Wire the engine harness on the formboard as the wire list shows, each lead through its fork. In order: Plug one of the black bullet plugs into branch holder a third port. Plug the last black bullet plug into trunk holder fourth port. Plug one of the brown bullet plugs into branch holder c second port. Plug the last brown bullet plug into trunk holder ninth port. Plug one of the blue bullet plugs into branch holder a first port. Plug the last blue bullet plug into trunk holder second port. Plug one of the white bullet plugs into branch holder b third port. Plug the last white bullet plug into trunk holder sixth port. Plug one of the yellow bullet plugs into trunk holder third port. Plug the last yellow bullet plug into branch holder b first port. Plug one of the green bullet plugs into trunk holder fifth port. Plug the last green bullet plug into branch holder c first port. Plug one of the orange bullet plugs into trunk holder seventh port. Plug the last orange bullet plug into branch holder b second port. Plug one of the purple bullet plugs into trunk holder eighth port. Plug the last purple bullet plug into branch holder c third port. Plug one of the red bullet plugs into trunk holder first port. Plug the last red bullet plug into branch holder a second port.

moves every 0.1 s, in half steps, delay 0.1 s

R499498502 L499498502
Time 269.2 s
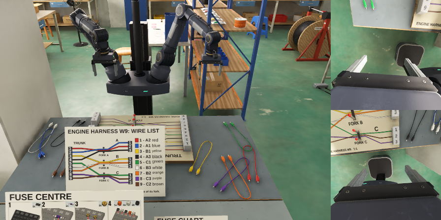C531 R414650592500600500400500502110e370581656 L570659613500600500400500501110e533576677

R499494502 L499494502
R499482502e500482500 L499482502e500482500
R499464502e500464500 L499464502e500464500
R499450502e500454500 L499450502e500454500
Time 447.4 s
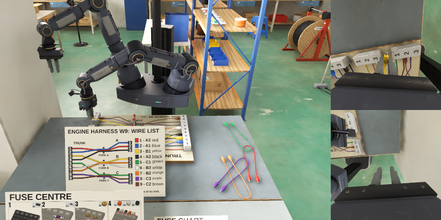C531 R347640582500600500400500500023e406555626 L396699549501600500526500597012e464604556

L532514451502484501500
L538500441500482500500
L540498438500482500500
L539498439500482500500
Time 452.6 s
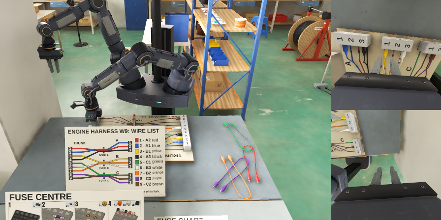C531 R346640582500600500400500500023e406555626 L410693525500600500493500600024e476596546

L596452516500452500500
L606476517500444500500
L612492516500442500500
L612498516501442498500
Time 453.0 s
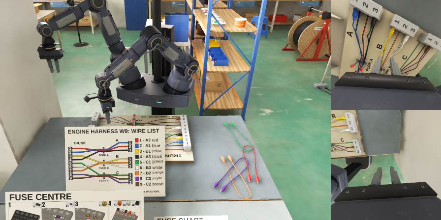C531 R347640582500600500400500500023e406555626 L431687528500600499457500590024e489579549

L611498513501442498500
L613498514500442500500
L615498515500442500500
L611498518500444500500
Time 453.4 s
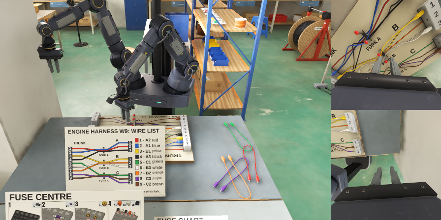C531 R347640582500600500400500500023e406555626 L454687531500600500423500564024e500568553

L606498517501444498500
L607498516501444498500
L608500514500444500500
L610500515500442500500
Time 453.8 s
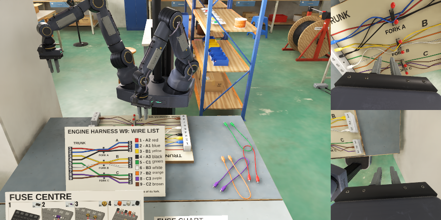C531 R347640582500600500400500500023e406555626 L476687534500600500404500527024e510562558

L609500517500442500500
L606500517500444500500
L608500518501444498500
L608500518501444498500
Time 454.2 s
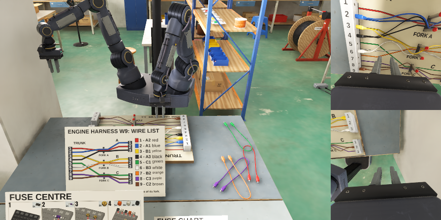C531 R347640582500600500400500500023e406555626 L496687537499600500400499490024e518558561

L611500518500442500500
L609500517500442500500
L607500516500440500500
L598498515499438497500
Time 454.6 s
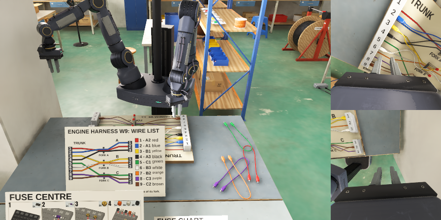C531 R347640582500600500400500500023e406555626 L522687541499600500417499445024e533555566

L588498513499436497500
L576500513501434498500
L571500515500432500500
L564500518500432500500
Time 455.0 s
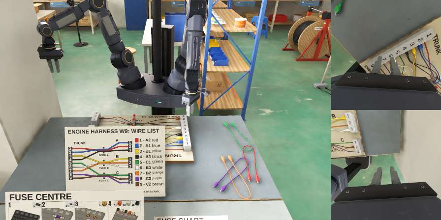C531 R347640582500600500400500500023e406555626 L538687544499600500452500413024e540554569

L559500519501430498500
L554500519501430498500
L552500518499430497500
L554502519498430499500
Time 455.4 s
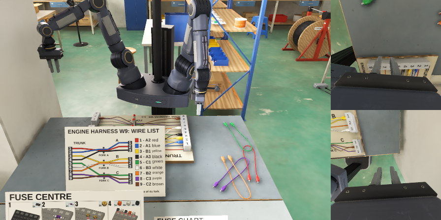C531 R347640582500600500400500500023e406555626 L549687547499600500495500400024e543554570

L551502519500432500500
L553502520500430500500
L551502519501432498500
L552500518501430498500
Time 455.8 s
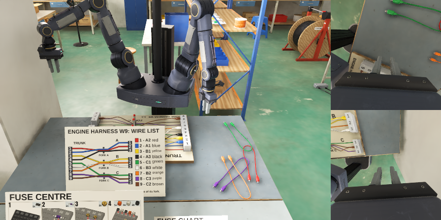C531 R347640582500600500400500500023e406555626 L561688551500600500550500413024e547555571

L551500517500430500500
L550500518500430500500
L550502518500432500500
L550506518500432500500
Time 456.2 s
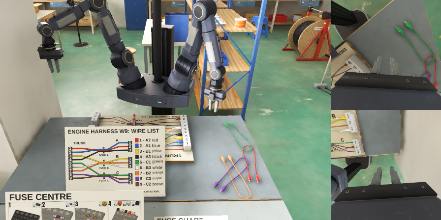C531 R347640582500600500400500500023e406555626 L571688555500600500586500449024e549556569

L554510519501430498500
L556516520501432498500
L559524522500434500500
L560532520500438500500
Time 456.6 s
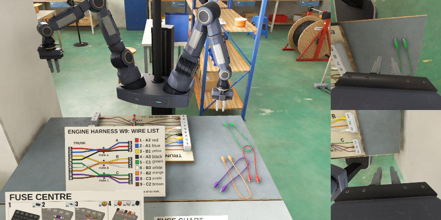C531 R347640582500600500400500500023e406555626 L583691559500600500600500497024e555560562

L555534517500446500500
L542532511500460500500
L528524508498476499500
L514512504
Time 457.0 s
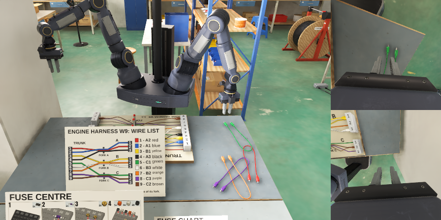C531 R347639582500600500400500500023e406555626 L592698561500600500596500527024e564567555

hold
hold
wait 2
L499498502
L497498501
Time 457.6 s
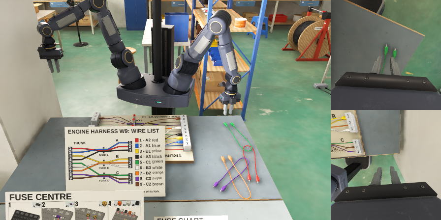C531 R347639582500600500400500500023e406555626 L593698561500600500596500528024e565567556

hold
hold
hold
L501524503
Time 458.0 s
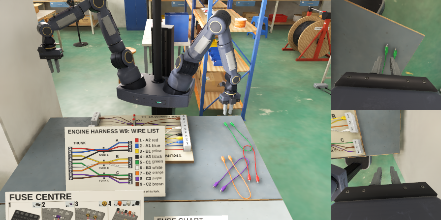C531 R347639582500600500400500500023e406555626 L592698561500600500596500528024e565567556

L500548504500502500500
L500560504
L498560503500502500500
L498554503
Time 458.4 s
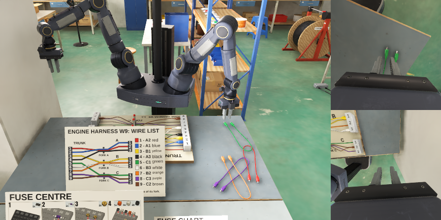C531 R347639582500600500400500500023e406555626 L592710562500600500596500527024e576575554

L499542502
L499534502
L500528500
L500516500
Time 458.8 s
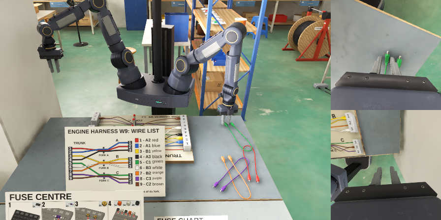C531 R347639582500600500400500500023e406555626 L592717562500600500596500527024e585580557

hold
hold
hold
L501498503500500500477
hold
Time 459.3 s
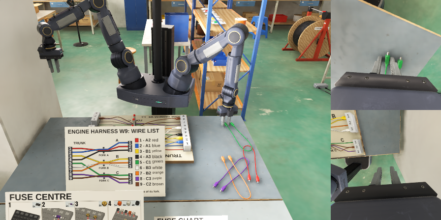C531 R347639582500600500400500500023e406555626 L592719562500600500596500526024e589582560

hold
L500500500
hold
hold
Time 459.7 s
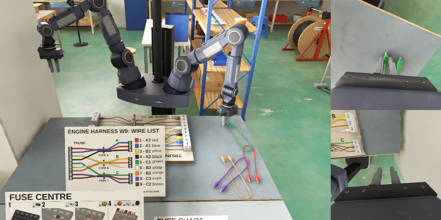C531 R347639582500600500400500500023e406555626 L592719562500600500596500527012e589582560

L502488501
L502462501
L498430499500502500500e414444472
L496404500e401424506
